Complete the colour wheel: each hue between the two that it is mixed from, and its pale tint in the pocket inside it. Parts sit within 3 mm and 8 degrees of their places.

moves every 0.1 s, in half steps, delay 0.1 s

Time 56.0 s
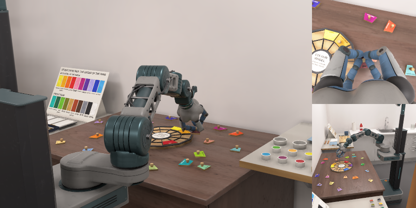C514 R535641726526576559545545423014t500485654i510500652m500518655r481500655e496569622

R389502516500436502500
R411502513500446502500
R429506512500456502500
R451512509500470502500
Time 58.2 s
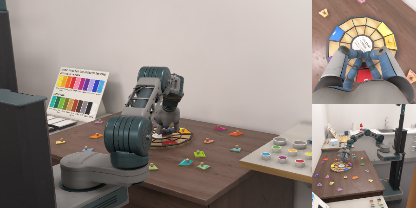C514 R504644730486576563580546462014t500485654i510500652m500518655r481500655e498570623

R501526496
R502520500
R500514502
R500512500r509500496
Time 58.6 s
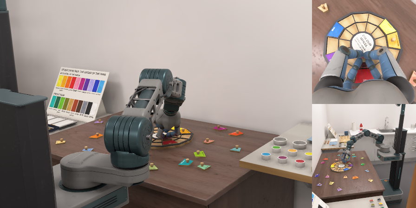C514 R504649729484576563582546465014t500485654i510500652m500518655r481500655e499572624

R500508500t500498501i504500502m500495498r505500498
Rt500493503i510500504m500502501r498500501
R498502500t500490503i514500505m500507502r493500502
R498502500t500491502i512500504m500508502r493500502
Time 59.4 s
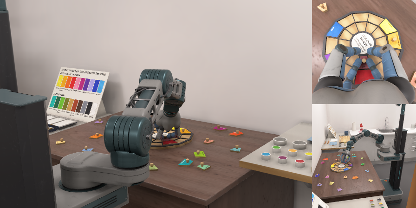C514 R504649730484576563582546465030t500474657i525500657m500523656r477500656e499573625

R500484498m500507502r493500502
R504472497498498498500t500498500i502500500m500507502r497500500
R514466496499490492500m500503500r501500499
R529470490497480482500t500497500i503500500m500500499r501500499
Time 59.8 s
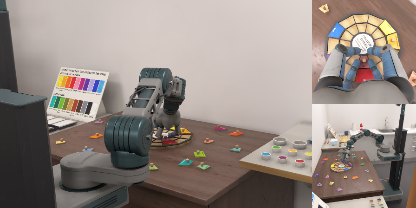C514 R504646729484577562582545465037t500474657i526500657m500530658r470500658e499571624

R550476481494466471500m500498499
R563480473493452463500t500498500i503500500m500500499r499500500e530504500
R580490464490438455500e539514505
R593498459487428451500t500497500i503500500m500502500r498500500
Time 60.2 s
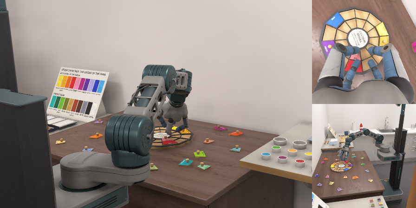C514 R513641725486581556595527485040t500471657i529500657m500530658r471500657e503569623

R601498457487418449500t500498500r498500500
R605500457485412450500t500497500i503500500m500502500r497500500
R609500456483408454500m500502500
R609498456480406458500t500497500i503500500m500503500r497500500e555538533
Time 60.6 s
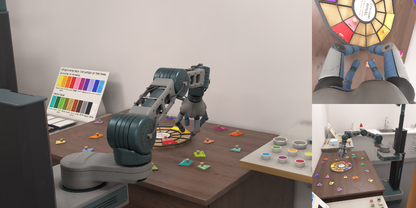C514 R533641716489591541592493540045t500468657i532500657m500532657r469500658e512573625

R609498454479406463500
R606498453479406467500
R601500457480410473500
R594502463481416478500e521502552
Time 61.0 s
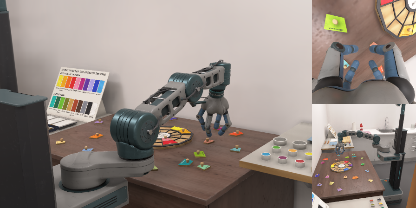C514 R556640706494597522542482589050t500465657i534500657m500534657r466500658e524579633

R579508471482428484500e503506550
R561512475484442488500e494520543
R542522482488460490500e501542534
R529530490491474493500e503552520
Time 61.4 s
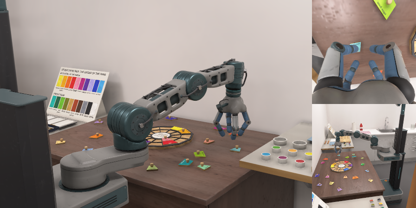C514 R573642698497600508488492599051t500465657i535500657m500535657r466500658e527579642

R516524496e504540512
R506508501498496498500
hold
R501498504500500498500
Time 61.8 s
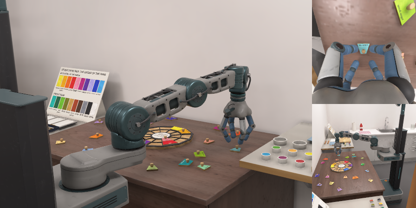C514 R577647696498600504476496597051t500465657i535500657m500535657r466500658e527586645

hold
hold
hold
hold
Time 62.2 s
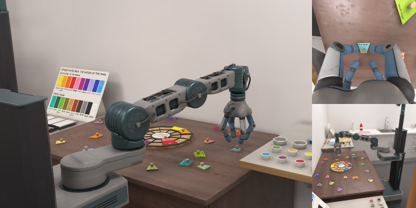C514 R577646696499600504476496597051t500465657i535500657m500535657r466500658e527587645

R498520502499500496500
R498538500497500492500t500506500i494500500m500494500r506500500
R500542498497500492500t500512500i488500500m500488500r512500500
R498530500t500512500i488500500m500488500r512500500
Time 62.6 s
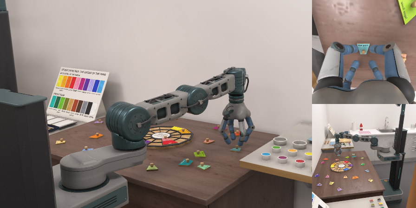C514 R577650696502600503476498597048t500466657i534500657m500534657r467500658e528595645

R498516498t500512500i488500500m500488500r513500500
R500508500t500512500i488500500m500488500r513500500
R500504500t500503499i498500499m500498499r503500499
R498504498t500505498i492500497m500492497r508500497
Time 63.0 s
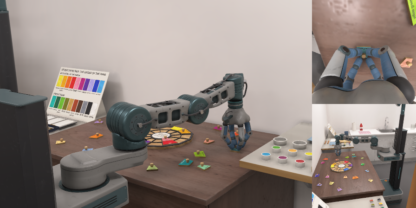C514 R577654696504600502476499597018t500482658i519500658m500519658r482500658e528601645

Rt500508496i487500494m500487494r513500494
R500498500t500511496i484500493m500483493r516500493
R498488502t500505498i491500496m500491496r509500496
R496476503500502502500t500505498
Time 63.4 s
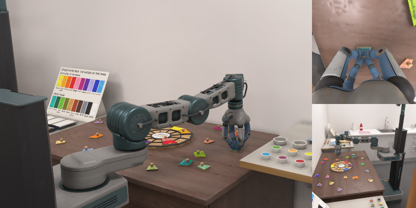C514 R576655696503600502476498597008t500487656i513500656m500513656r487500657e528601644

R487464508501512504500i491500496r509500495
R470458518503522506500m500491495
R448462534503534504500t500506497i490500495r510500495
R431472544500544502500t500507496i489500494m500489494r511500494
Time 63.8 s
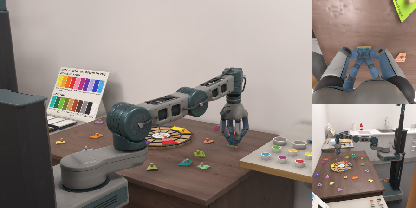C514 R573648698501600503484497599008t500487656i514500656m500513656r487500657e528593645

R415482554500552502500t500508496i487500493m500488493r513500493
R400486565501556504500m500487493
R392492568503556504500
R387498573501556504500
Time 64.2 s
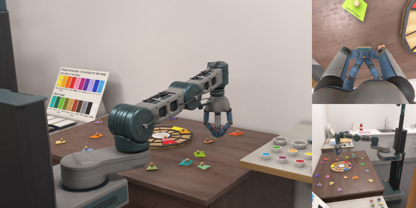C514 R556643709501600503520497598007t500487656i513500656m500513656r487500657e521589649

R385502575501558504500
R384504577500558502500
R388502576502556502500
R391500574502556502500
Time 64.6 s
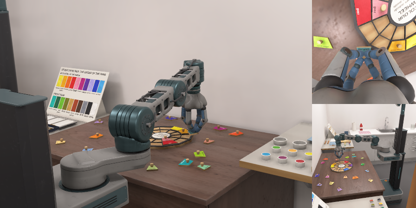C514 R532643725501600503558497582007t500487656i513500656m500513656r487500657e509589657

R391500572502558502500
R389500572502556502500
R393500570500556502500
R402500564500556502500
